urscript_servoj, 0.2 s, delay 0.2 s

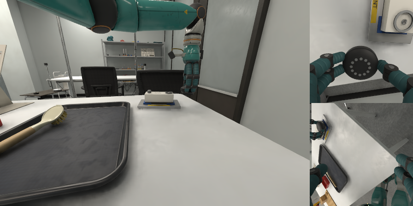R joints 135 115 -99 124 -50 57 -42, 437 -258 962, 23 60 -77, -27 -72 -64, 109, tips 0 -64 145, 12 63 146, -12 62 147. L joints 113 37 -64 60 -96 97 66, 639 83 851, 0 0 -100, 94 33 0, 48, tips 0 33 145, 12 -33 146, -12 -33 147. Torso joints 357. Base. Head 22 17. Camera 178 35 923, 88 36 -30, 38 -93 0
servoj([2.3487, 2.0145, -1.7195, 2.1642, -0.8682, 1.0018, -0.7301]) # right
rq_move(34) # right
set_thumb([0.000, -0.064, 0.145]) # right
set_index([0.012, 0.063, 0.146]) # right
set_middle([-0.012, 0.062, 0.147]) # right
servoj([1.9696, 0.6507, -1.1255, 1.0423, -1.6726, 1.6932, 1.1526]) # left
rq_move(157) # left
set_thumb([0.000, 0.033, 0.145]) # left
set_index([0.012, -0.033, 0.146]) # left
set_middle([-0.012, -0.033, 0.147]) # left
set_torso([0.357])
set_base([0.000, 0.000, 0.0000])
set_head([0.3889, 0.3012])

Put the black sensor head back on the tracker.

set_index([0.012, 0.063, 0.147]) # right
servoj([1.9788, 0.7057, -1.1245, 0.9268, -1.6707, 1.6989, 0.9887]) # left
rq_move(187) # left
set_thumb([0.000, 0.017, 0.141]) # left
set_index([0.012, -0.021, 0.144]) # left
set_middle([-0.012, -0.019, 0.144]) # left
set_base([0.000, 0.000, 0.0001])
set_head([0.3919, 0.2995])
